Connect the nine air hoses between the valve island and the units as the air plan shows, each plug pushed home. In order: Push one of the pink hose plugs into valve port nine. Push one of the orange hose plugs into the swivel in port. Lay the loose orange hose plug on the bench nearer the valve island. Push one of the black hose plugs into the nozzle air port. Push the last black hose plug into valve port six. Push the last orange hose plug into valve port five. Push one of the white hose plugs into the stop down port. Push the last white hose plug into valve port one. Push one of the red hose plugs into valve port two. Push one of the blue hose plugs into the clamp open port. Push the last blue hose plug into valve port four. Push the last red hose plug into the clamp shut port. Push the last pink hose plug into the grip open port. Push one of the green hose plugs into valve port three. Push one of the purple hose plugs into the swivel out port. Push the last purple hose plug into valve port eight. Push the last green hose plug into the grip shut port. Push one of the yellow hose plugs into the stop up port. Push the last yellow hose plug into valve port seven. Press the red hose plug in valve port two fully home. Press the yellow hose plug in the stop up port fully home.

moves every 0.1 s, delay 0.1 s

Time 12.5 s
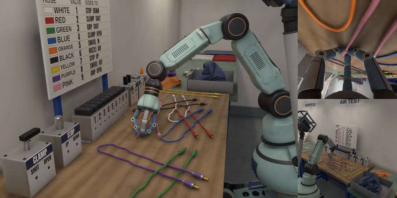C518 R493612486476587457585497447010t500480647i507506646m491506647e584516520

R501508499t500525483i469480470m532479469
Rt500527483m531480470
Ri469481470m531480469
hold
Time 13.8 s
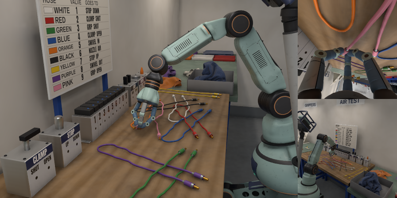C518 R492605493469587462574497432005t500482645i505504645m495505645e589512522

R501485552501536500500t500526484i470481471m530481470
R500489551502534500500t500527483i469481469m532480468
R499493551502533499500
R499497550502532499500t500526484
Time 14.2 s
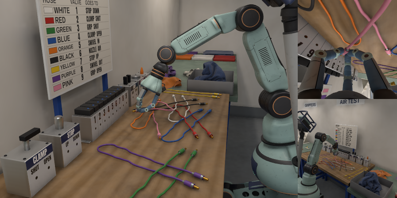C518 R491597518454588486525498403005t500482645i505505645m495504645e599507524

R497500552502532500500
R495504553502530500500
R493511548501524499500
R491515539501517499500
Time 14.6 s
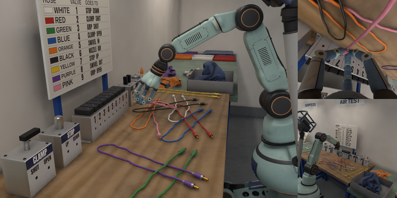C518 R490597538453588507485499401005t500483644i504505645m495504645e598508525

R491515525501510499500
R493512512
R497507504t500524486i472481472m530481471
Rt500518491i477485481m524485480
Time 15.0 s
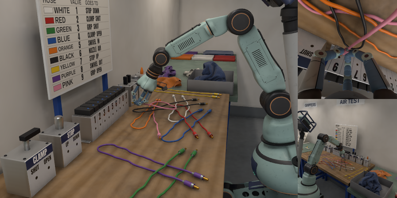C518 R486604550456589515469500405005t500483644i504505645m495504645e591512528

R500500500i478485481m523485480
hold
hold
hold
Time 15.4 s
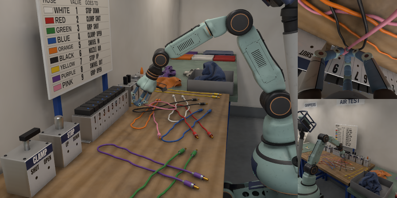C518 R486604550456588515469500405005t500482645i505505645m495504645e591512528

R495499501501498502500
R490498503501496503500
R489498504501496502500
R489499503
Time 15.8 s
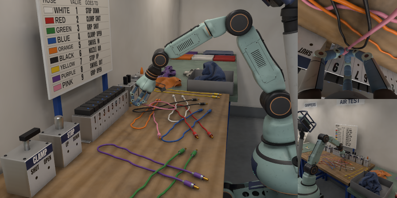C518 R483603551453587514472501404005t500482645i505505645m495504645e590512528

R491500502500499501500
R494502501
R496501501
R496501500
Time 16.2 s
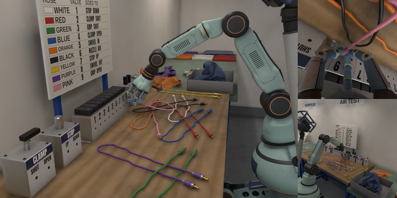C518 R480603552452587514474501404005t500482645i505505645m495504645e588514529

R495501501
R495501501t500520489i476484479m525484478
Rt500523487i473483475m528483474
R496500501t500525485i470481471m530481471
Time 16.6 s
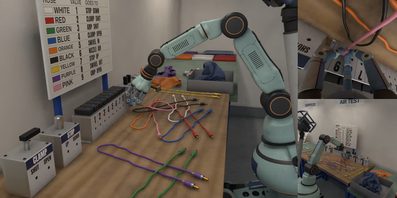C518 R479604552452587514473501404005t500482645i505505645m495504645e587515529

Rt500526484i469480469m531481468
R498501500
hold
hold
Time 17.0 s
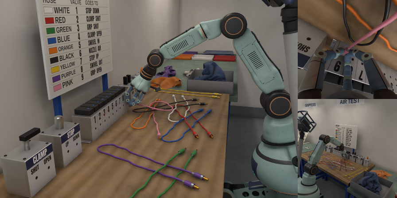C518 R478604552452587514473501404004t500482644i505505645m495504645e586515529

R497500501
R495500501
hold
hold
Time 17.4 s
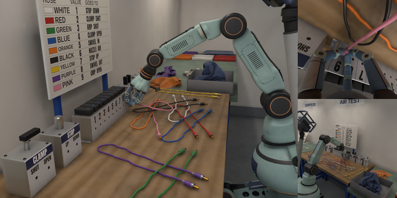C518 R478604552452587514473501404004t500483644i505505645m495504645e586515529

R493500502i469480469
R490500503
R488500504
R486501504
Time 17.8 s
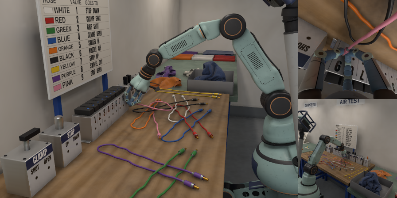C518 R477603553453587514473501404004t500483644i506505645m497504645e585516529

R487502503m529481470
R487502503t500521489i470482474m524483476
Rt500517492i473485479m519485482
R489503503t500513494i476487483m514488487
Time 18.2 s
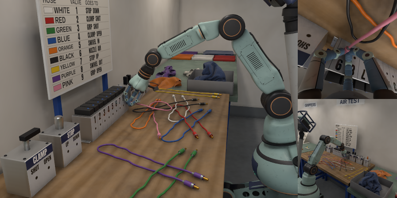C518 R476603553452587514474501404005t500484644i510505646m501504643e584516529

R493503502t500509496i480490487m509490491
R496503501t500505499i485493492m503493496
R496503501500500500500t500501501i490495496m498496499
Rt500501500i491496496m498497499
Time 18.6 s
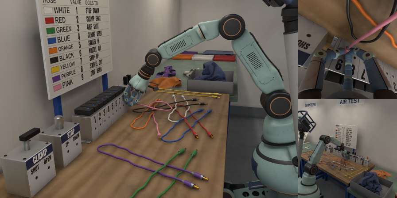C518 R476603553452586514474501404006t500482645i510505647m500504644e584516529

hold
hold
R497503501
R499503500
hold
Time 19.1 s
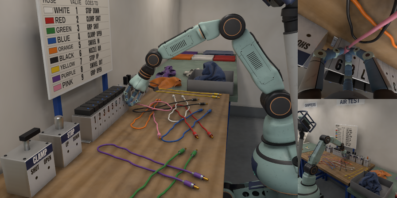C518 R476603553451586514474501404007t500482645i510506647m499504643e585516529

hold
Rt500489500i500500499m494503503
Rt500485499m490506505
Rt500487498m486509507
R498502501t500490499m481511508
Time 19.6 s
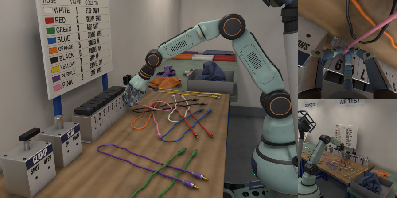C518 R476603553451586514474501404016t500471644i512506647m499505644e585516529

Rt500498501m481511508
Rt500501502m480509507
Rt500504501i498498499
Ri498496499m481506505
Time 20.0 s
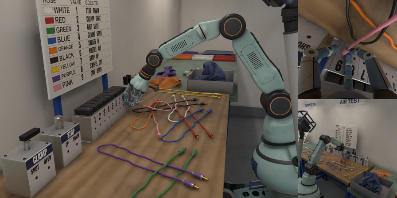C518 R477603553451586514474500404020t500467645i511507647m496507647e585516529

Ri497495499m482504504
Ri498495499m483503504
Ri498495498m482503504
hold
R496499501i499496498
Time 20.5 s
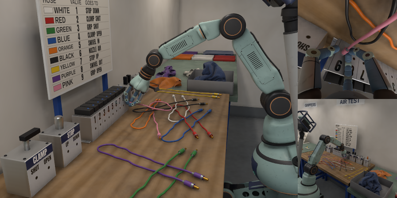C518 R477603553451586514474501403017t500469645i510505647m496506645e585516529

R499492501i500498498m480505506
R502482503500503499500i500499499m480506507
R510473510500511499500i500499499m482505506
R516470517499521500500i501500500m486503505
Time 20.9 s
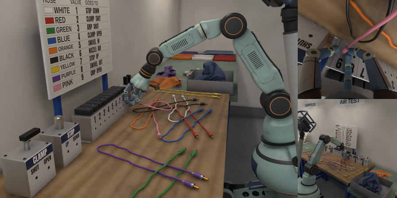C518 R478600553452587514473501404019t500469645i510505646m492508647e587514529

R518478521499529499500i500501501m494499503
R519488524499534499500t500499501i500502501m507496498
R519494527499538499500t500498501m511495496
R519498529499540499500t500498502m510496496
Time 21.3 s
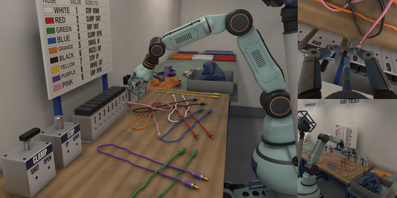C518 R486591563463587532433499426025t500468645i510506646m484508650e591512528

R518503531499542499500
R518507532499543500500t500499501
R518511534499543500500
R518515534499541500500
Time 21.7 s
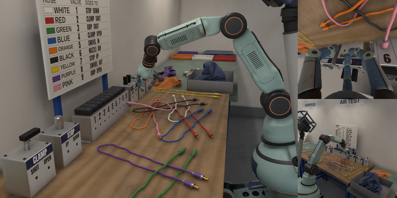C518 R495592577488588545402498479021t500467647i510506646m491505647e583517531

R518520532500538501500
R516522528500531501500
R511520519500518500500
R505516509500507500500
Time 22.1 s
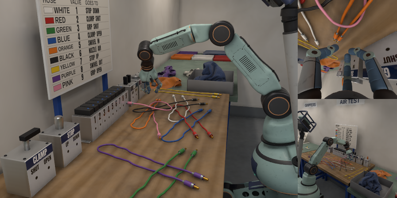C518 R503601590511589544405497530021t500466647i510506646m491505647e575525537

R502508503
hold
hold
R500501499
hold
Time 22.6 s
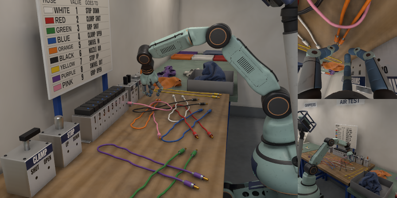C518 R504604592512589544405497533021t500466647i510506646m491505647e575525537

hold
hold
R507501508
R515502517
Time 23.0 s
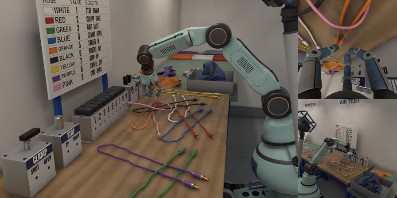C518 R504604592512589544405497532021t500466647i510506646m491505647e575525537

R519502521
R518502520
R518503520499501500500
R517504518
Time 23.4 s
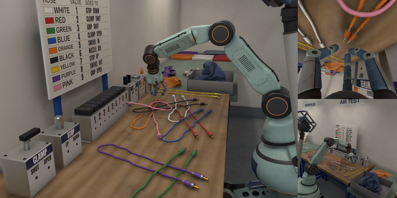C518 R512605600512589544405497532021t500466647i510506646m491505647e579523539

R511511511
R504517504
R500515500
R499508499
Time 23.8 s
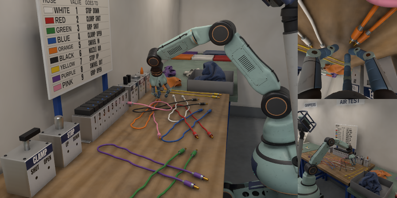C518 R515610604512589543406497533021t500466647i510506646m491505647e580522541

R498503494
R496501490
R495500487
R495500487i501499501
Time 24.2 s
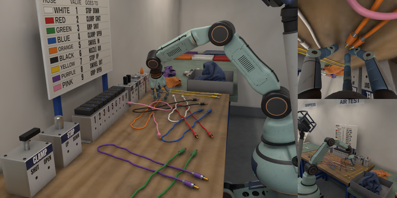C518 R514612601512589543406497533021t500466647i510506646m491505647e579523540

R494500487i501499500
R495500488
R500500492
R506500495
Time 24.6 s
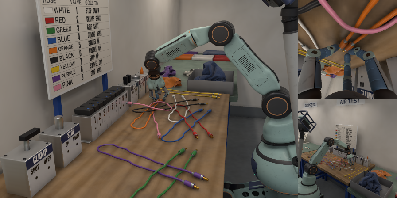C518 R512612596512589543406497533021t500466647i510506646m491505647e579522539

R509500497i500501501
R510500498
R510500498
R508499499
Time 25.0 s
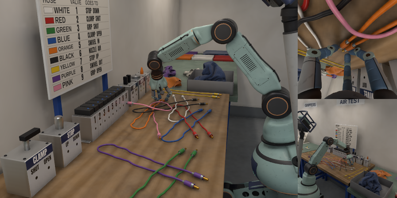C518 R516612595512589543406497533021t500466647i509507647m491505647e582520538

R504496500i501498500
R499492501
R498487501i500499500
R498485499
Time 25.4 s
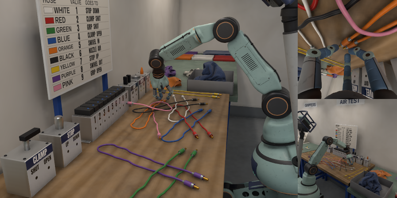C518 R517608595512589543406497533021t500466647i511505647m491505647e583519537

R492489494
R484494488
R480497485
R480498485i500500499
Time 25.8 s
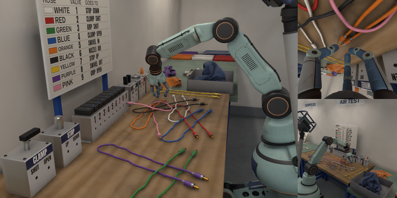C518 R511605591512589543406497533021t500466647i510505647m491505647e581520536

R480498485
R481498486
R488498491
hold
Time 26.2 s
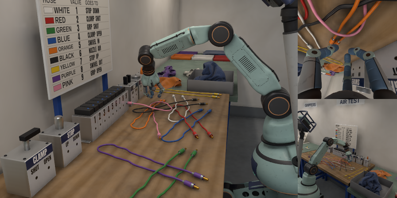C518 R504604585513589543406497533021t500466647i510505646m491505647e576523535

hold
hold
hold
R505497503499502500500
R511495505498504501500
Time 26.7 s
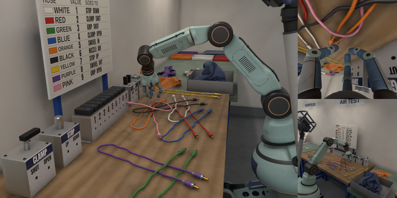C518 R505603585513590543406497534021t500466647i510505646m491505647e577523535

R520496509497508502500
R525499511496512502500
R520503509497510501500
R511505505499505500500
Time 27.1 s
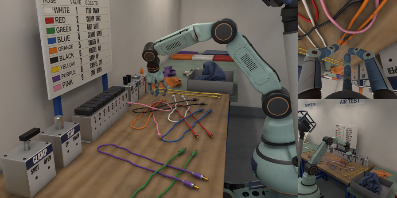C518 R514603589516592536412497547021t500466647i510505646m491505647e581520537

R505503502
R502501501
hold
hold
hold
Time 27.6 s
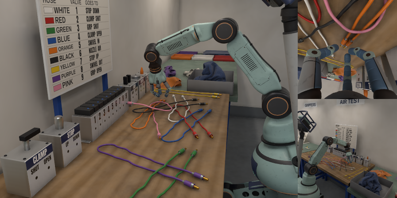C518 R515604590516592536412497548021t500466647i510505646m491505647e581520537

R510504509499500501500
R521507517
R527508521498499501500
R524508519
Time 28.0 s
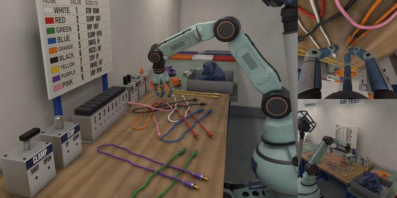C518 R521606595515592535412497548021t500466647i510505646m491505647e584518538

R515511512
R505512504
R500510500500500500500
R499506498
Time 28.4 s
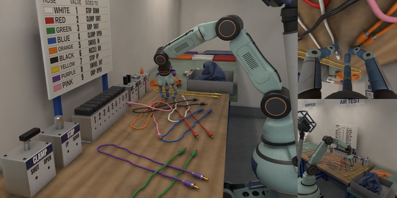C518 R526611599515593534412497547021t500466647i510505646m491505647e586517539

R498503494
R495501490i500501501
R494500487
R494500487i502501502
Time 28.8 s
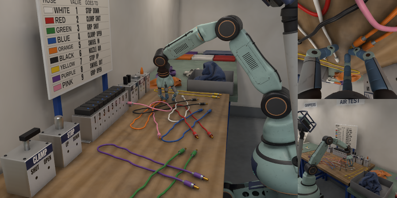C518 R524612595515593534412497547021t500466647i509506647m491505647e585517538

R494500487i503500502
R493500489i502499500
R493500494
R493501500i501499499
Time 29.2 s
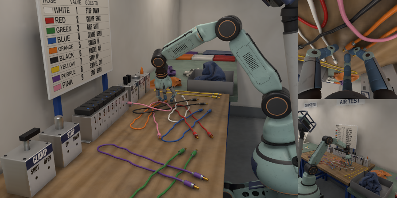C518 R522612591515593534412496547021t500466647i511505647m491505647e584518537

R492501504i500500499
R491500506i499501499
R491500506
R493499505i499501501
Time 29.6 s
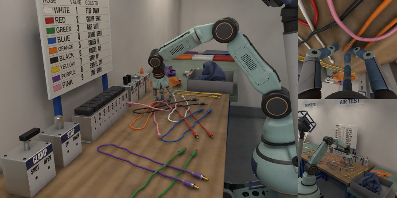C518 R518612593515593534412497547021t500466647i510505646m491505647e582520539

R498496502i500501501
R502492500
R502487500
R499484498
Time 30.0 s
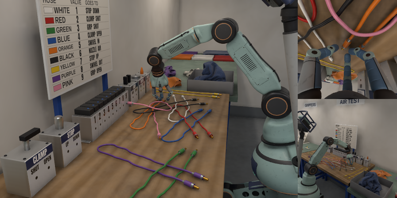C518 R518608593515593534412496547021t500466647i510506647m491505647e582520539

R493488489
R487494479
R483496475
R484497476
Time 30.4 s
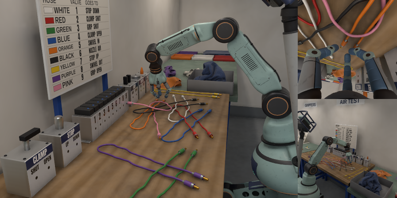C518 R513605586515593534412496547021t500466647i510506647m491505647e581520536

R490498485
hold
hold
hold
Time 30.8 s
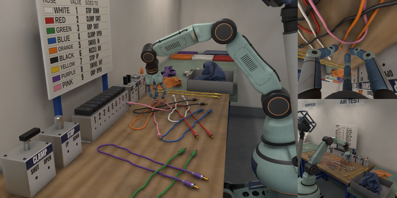C518 R510604582515593534412497547021t500466647i510506647m491505647e580520535

hold
R502497503
R504495506500499500500
R508496512500498500500
R510499515501497499500
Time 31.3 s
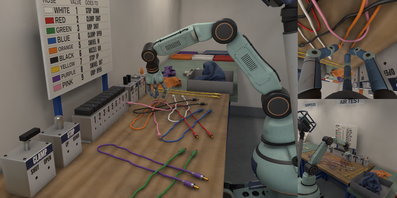C518 R512603584514593534411496546021t500466647i510506647m491505647e581519536

R508503512
R504505507501499500500
hold
R501501500
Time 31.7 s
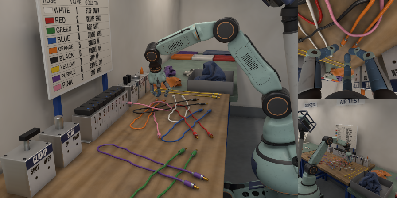C518 R514604588514592536410497544021t500466647i510506647m491505647e582519536

hold
hold
hold
R500505500
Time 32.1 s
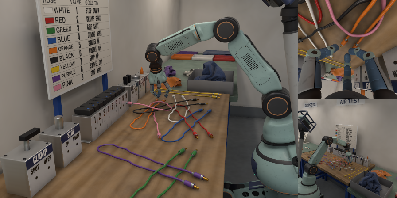C518 R515604588514592536410496544021t500466647i510506647m491505647e583519536

R500510500
R500512499499499500500
R500511499
R500507500
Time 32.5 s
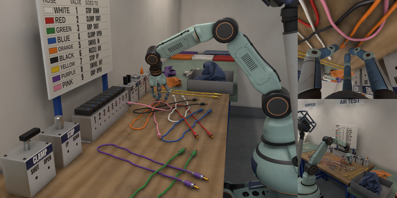C518 R515608588514593535410497543021t500466647i510506647m491505647e581520537

hold
hold
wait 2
R500500500501502500500
R501501500502503499500
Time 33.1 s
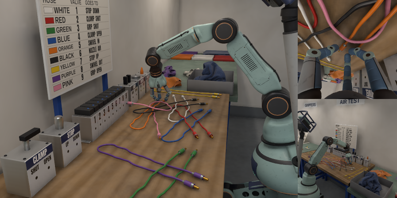C518 R515609588514593535410497544021t500466647i510506647m491505647e581520537

R500505500
R500509500
R500509500
R500505500
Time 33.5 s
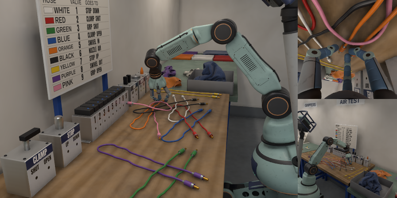C518 R515612588515592537411497546021t500466647i510506647m491505647e580521537

R500503500i501499500
hold
Ri504499501
Ri505500502
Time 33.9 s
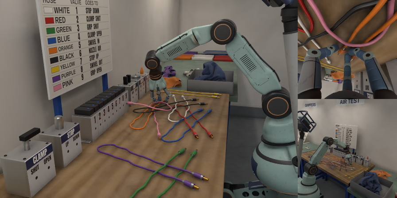C518 R515612588515592537411497545020t500466647i509506646m491505647e580521537

Rt500506500i500499501
Rt500512500
Rt500512500
R500503501t500513500
